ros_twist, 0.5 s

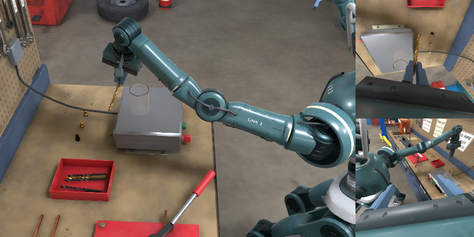R 382 -101 474, -24 85 -46, 87 40 28, 110. L 606 488 291, 33 -6 -94, 82 51 26, 9. Camera -229 1051 980, 54 -54 -65, -68 -73 3

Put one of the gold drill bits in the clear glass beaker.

right_twist: {linear: {x: 0.000, y: 0.000, z: 0.000}, angular: {x: 0.00, y: 0.00, z: 0.00}}
right_gripper: {position: 0.110}
left_twist: {linear: {x: 0.070, y: -0.142, z: 0.025}, angular: {x: -0.51, y: -0.06, z: 0.54}}
left_gripper: {position: 0.000}
